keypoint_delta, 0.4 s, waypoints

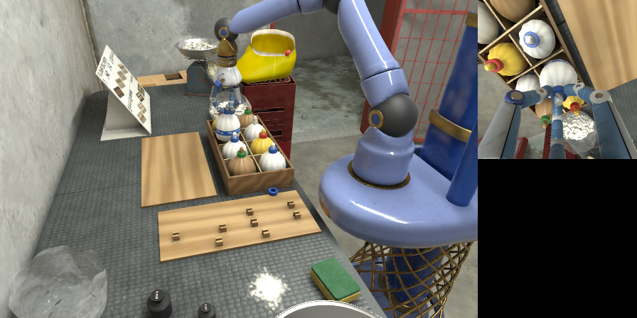R -41 458 1043, -1 100 1, -69 -1 72, 20, tips 0 -17 146, 18 10 146, -14 8 146. Base. Camera 632, -1 53 85, 100 1 0

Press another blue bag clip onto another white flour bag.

R500499500490500511511500489t501508496i485492492m513495494 B500500500
